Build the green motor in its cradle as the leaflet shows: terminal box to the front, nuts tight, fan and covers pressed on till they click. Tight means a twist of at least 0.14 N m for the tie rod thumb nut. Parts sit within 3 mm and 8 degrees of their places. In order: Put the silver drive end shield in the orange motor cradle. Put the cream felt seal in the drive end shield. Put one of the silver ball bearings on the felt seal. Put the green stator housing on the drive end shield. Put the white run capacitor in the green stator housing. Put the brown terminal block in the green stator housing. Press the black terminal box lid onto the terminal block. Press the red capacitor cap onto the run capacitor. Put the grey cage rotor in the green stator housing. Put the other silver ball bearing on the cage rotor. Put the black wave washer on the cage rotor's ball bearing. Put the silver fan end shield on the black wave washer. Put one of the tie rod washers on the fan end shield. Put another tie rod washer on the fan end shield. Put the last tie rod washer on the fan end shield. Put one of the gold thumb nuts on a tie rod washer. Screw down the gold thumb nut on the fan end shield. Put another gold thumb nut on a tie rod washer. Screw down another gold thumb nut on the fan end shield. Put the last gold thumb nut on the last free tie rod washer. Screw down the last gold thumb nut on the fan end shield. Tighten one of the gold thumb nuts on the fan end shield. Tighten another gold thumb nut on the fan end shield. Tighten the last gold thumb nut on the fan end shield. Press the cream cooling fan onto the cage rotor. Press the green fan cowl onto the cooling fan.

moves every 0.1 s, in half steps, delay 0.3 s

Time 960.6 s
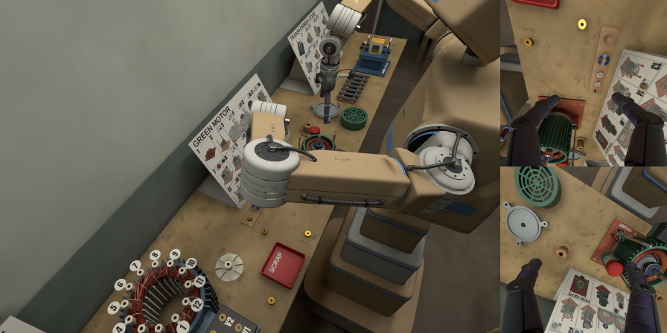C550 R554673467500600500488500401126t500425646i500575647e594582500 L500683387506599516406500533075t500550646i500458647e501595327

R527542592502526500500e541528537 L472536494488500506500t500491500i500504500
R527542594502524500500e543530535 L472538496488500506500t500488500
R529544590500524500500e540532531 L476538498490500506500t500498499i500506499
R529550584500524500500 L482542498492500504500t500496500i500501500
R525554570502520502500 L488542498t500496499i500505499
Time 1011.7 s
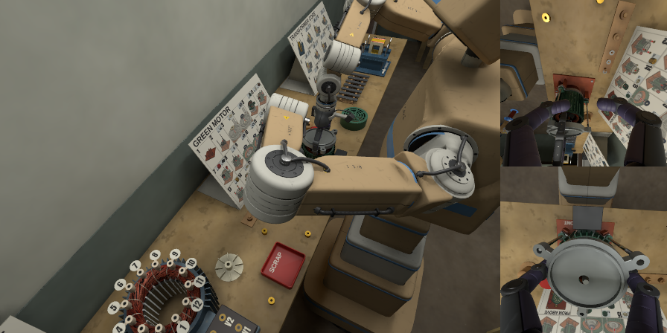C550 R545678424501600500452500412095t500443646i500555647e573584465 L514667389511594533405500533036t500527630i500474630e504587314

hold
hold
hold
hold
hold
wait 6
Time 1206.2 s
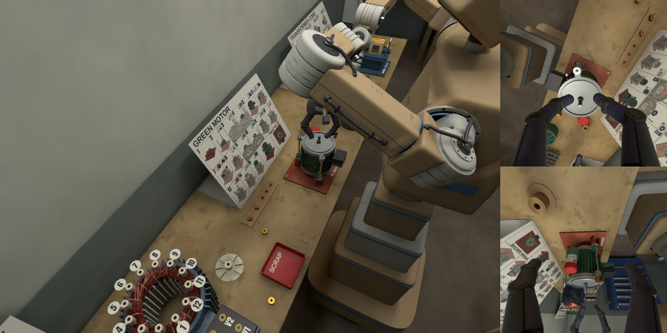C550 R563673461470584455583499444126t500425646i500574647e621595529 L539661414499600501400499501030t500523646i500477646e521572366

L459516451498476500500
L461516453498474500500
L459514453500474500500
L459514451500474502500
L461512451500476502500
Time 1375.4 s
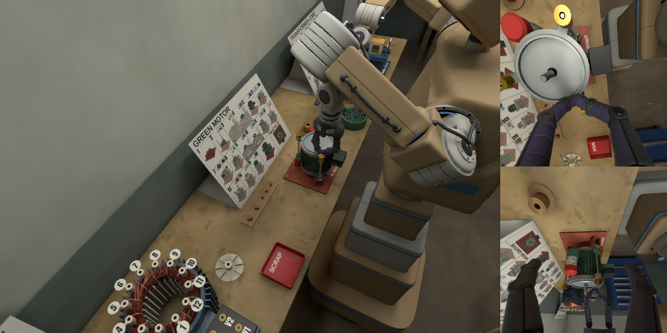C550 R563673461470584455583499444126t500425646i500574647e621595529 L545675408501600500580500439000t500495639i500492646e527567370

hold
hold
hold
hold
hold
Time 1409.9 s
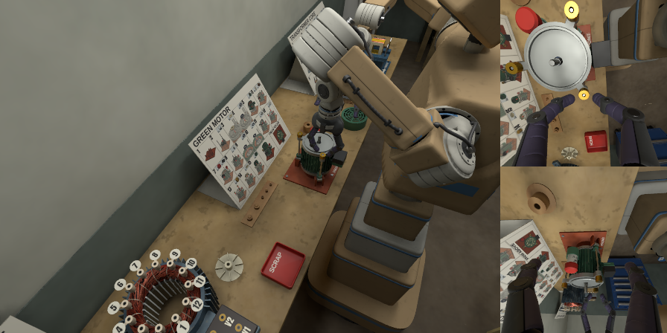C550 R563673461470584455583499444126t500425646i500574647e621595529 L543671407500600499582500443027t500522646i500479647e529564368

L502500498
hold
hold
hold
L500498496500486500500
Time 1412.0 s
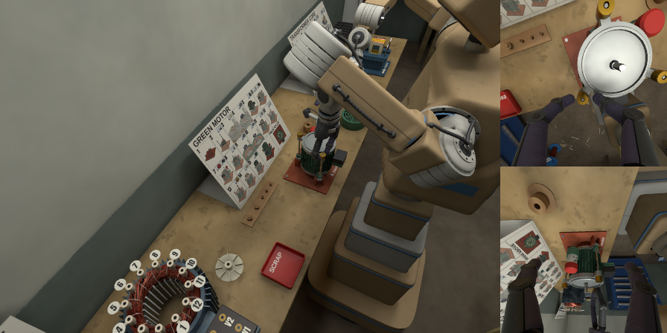C550 R563673461470584455583499444126t500425646i500574647e621595529 L543675408501600500570500571027t500522646i500478647e525569369

hold
hold
hold
hold
hold
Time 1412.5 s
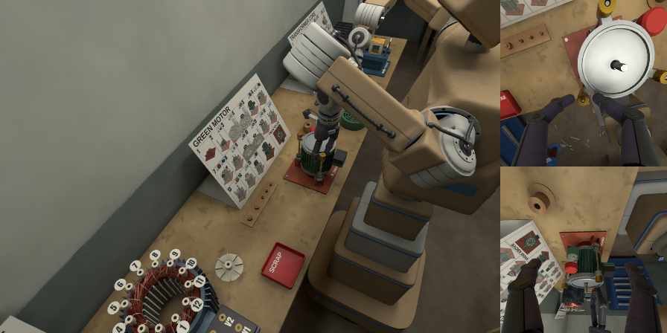C550 R563673461470584455583499444126t500425646i500574647e621595529 L543675408501600500570500571027t500522646i500478647e524570369

hold
hold
hold
hold
hold
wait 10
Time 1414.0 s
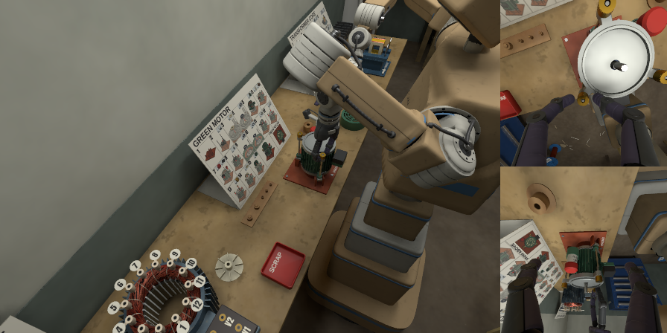C550 R563673461470584455583499444126t500425646i500574647e621595529 L543675408501600500570500571027t500522646i500478647e524570369

hold
hold
hold
hold
hold
hold
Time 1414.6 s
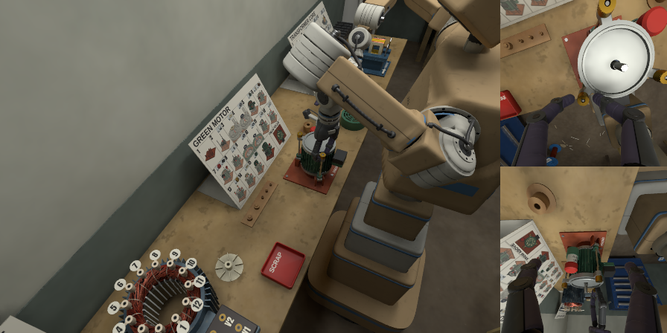C550 R563673461470584455583499444126t500425646i500574647e621595529 L543675408501600500570500571027t500522646i500478647e524570369

hold
hold
hold
hold
hold
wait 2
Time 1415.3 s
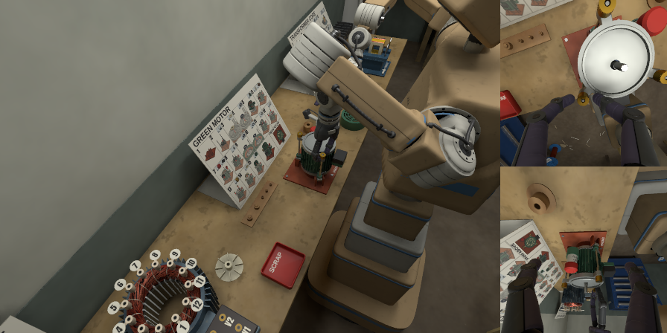C550 R563673461470584455583499444126t500425646i500574647e621595529 L543675408501600500570500571027t500522646i500478647e524570369

hold
hold
hold
hold
hold
L500498496
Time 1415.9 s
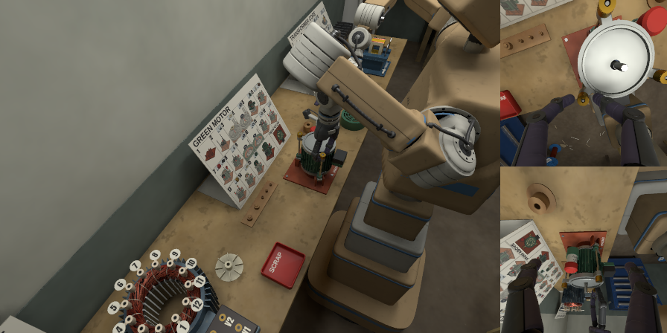C550 R563673461470584455583499444126t500425646i500574647e621595529 L543675408501600500570500571027t500522646i500478647e524570369

hold
hold
hold
L500498498
hold
hold
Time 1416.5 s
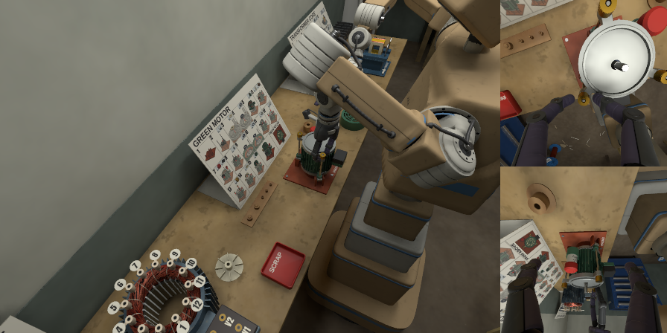C550 R563673461470584455583499444126t500425646i500574647e621595529 L543675407501600500570500571027t500522646i500478647e524570369

hold
hold
hold
hold
hold
hold
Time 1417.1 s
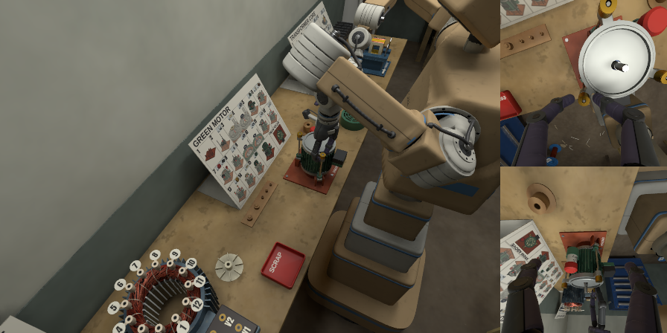C550 R563673461470584455583499444126t500425646i500574647e621595529 L543675407501600500570500571027t500522646i500478647e524570369

hold
hold
hold
hold
hold
hold
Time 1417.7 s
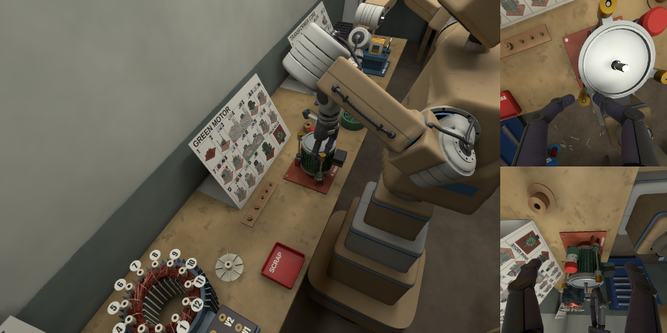C550 R563673461470584455583499444126t500425646i500574647e621595529 L543675408501600500570500571027t500522646i500478647e524570369

hold
hold
hold
hold
hold
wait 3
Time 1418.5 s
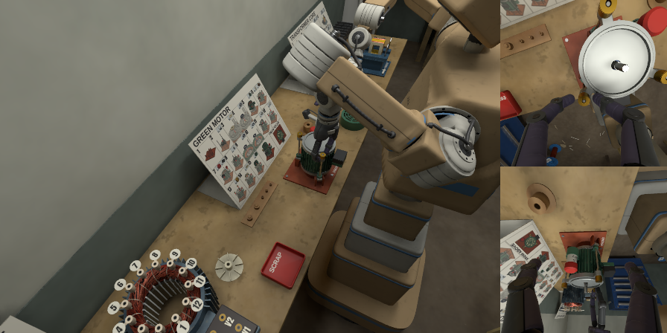C550 R563673461470584455583499444126t500425646i500574647e621595529 L543675408501600500570500571027t500522646i500478647e524570369

hold
hold
hold
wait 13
Lt500495500i500506500
hold
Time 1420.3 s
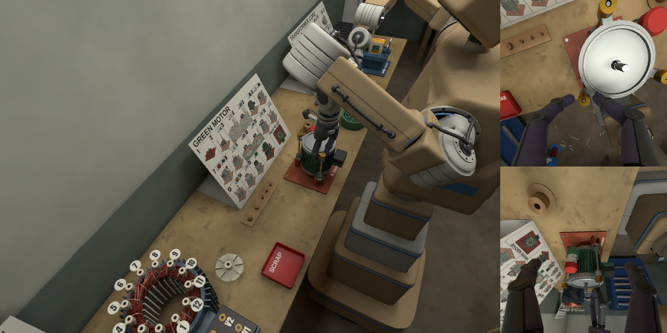C550 R563673461470584455583499444126t500425646i500574647e621595529 L543675408501600500570500571027t500522646i500478647e524570369

Lt500495500i500506500
Lt500495500i500506500
Lt500495500i500506500
Lt500495500i500506500
Lt500494499i500507499
Lt500493499i500508499
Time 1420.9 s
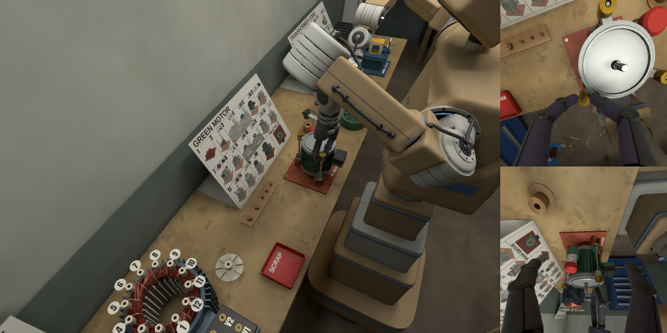C550 R563673461470584455583500444126t500425646i500574647e621595529 L543675408501600500570500571013t500515646i500486647e524570368

Lt500493499i500508499
Lt500497499i500506498
L500502496500508500500t500492496i500513494
L502504496500524500500t500487494i500520491
L502504496500546500500t500485494i500521491
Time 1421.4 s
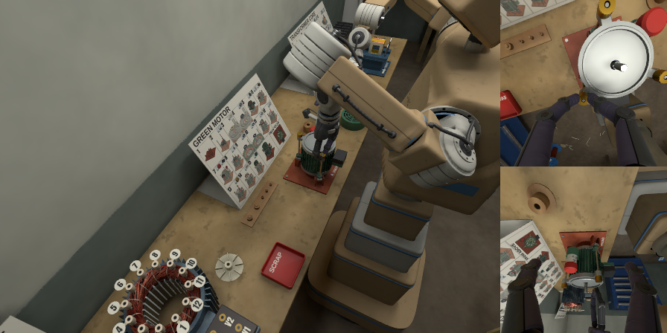C550 R563673461470584455583500444126t500425646i500574647e621595529 L543675408501600500571500571009t500513647i500488649e524569368

L502502498500570500500
L500502498500588500500
L500504498502602500500e508494506
L498506498502606500500e510492506
L498504500500604500500
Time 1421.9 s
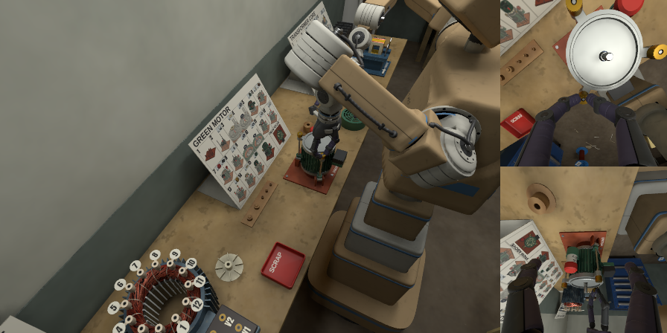C550 R563673461470584455583500444126t500425646i500574647e621595529 L543674407500600499595500531006t500511646i500489647e525568368

L500504506500592500500
L502504510502572500500
L508502514504544500500i500514493
L514502514502522498500t500495498
L516500514
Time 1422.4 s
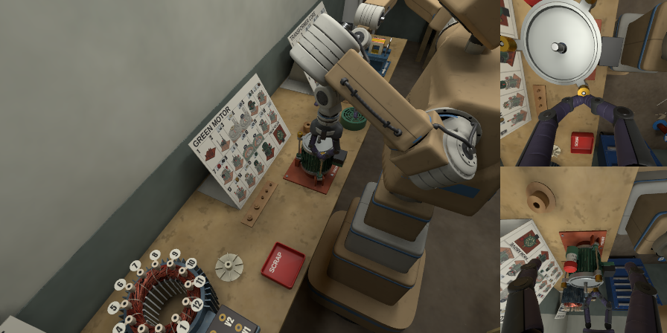C550 R563673460470584455583499444126t500425646i500574647e621595529 L542675405499600499587500451000t500504643i500496645e527566369

hold
hold
hold
hold
Lt500496498i500510496
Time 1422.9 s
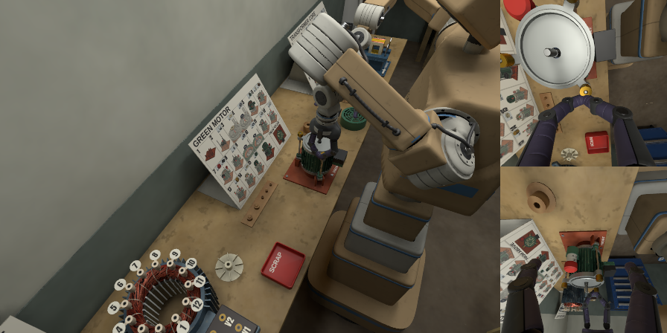C550 R563673460470584455583500444126t500425646i500574647e622595529 L541674405499600499582500443000t500505644i500496644e527566369

Lt500504500i500498500
Lt500513501i500487502
Lt500515502i500483503
hold
hold
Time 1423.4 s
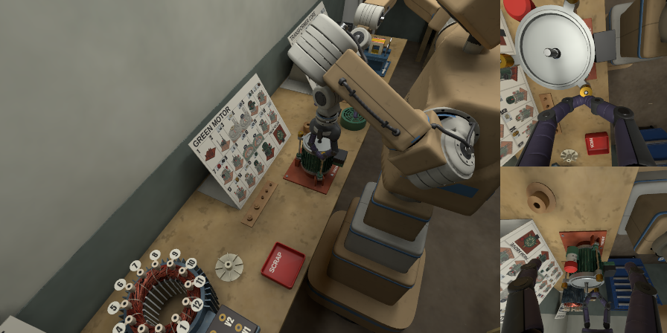C550 R563673460470584455583500444126t500425646i500574647e622595529 L542675406500600499582499443001t500510644i500492645e527566369

Li500498500
hold
hold
hold
hold
